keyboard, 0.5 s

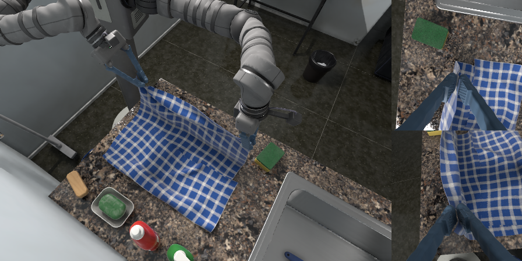R -153 578 498, 60 76 -26, -51 11 -85, 2. L 179 586 287, 16 98 -9, -54 1 -84, 2. Camera 774, 4 87 48, 100 -4 0

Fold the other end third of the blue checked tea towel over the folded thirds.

R> a62 f41 s96 i8 x2 L> a61 f40 s92 k2 l9 x2
